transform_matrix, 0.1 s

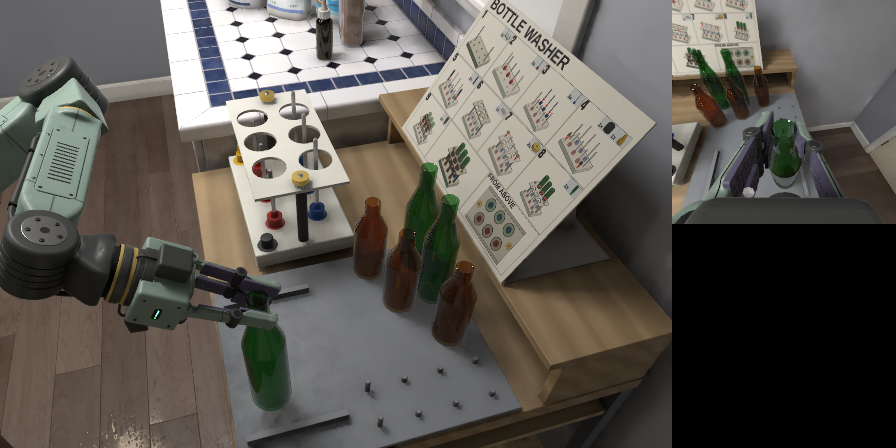R 720 -191 1045, 86 -14 -49, -16 -99 0, 26. Base. Camera 689 -602 1582, 21 68 -70, 96 -28 1
matrix: 0.486 -0.161 0.859 0.720 -0.078 -0.987 -0.141 -0.191 0.870 0.002 -0.492 1.045; gripper: 0.026
base: 0.000 0.000 0.000

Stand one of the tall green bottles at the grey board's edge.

matrix: 0.489 -0.157 0.858 0.711 -0.076 -0.988 -0.137 -0.192 0.869 0.002 -0.495 1.026; gripper: 0.016
